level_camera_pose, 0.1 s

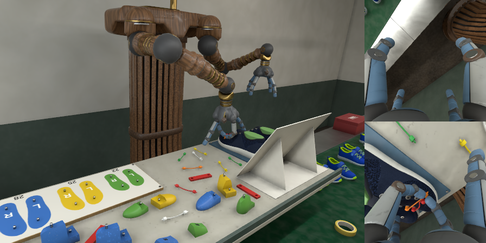R 250 491 1297, 10 99 11, -53 -4 85, 5, tips 0 -12 163, 135 0 167, 0 13 163, -128 0 170. L 560 337 1800, 0 100 0, -79 0 -62, 195, tips 0 110 179, 110 0 179, 0 -110 179, -110 0 179. Base. Camera 557, 1 31 95, 100 -4 0
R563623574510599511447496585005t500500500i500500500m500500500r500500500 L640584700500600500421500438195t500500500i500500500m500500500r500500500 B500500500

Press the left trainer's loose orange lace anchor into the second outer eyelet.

R562621574515598512444498583000t500502499i501500500m499496497r499500499
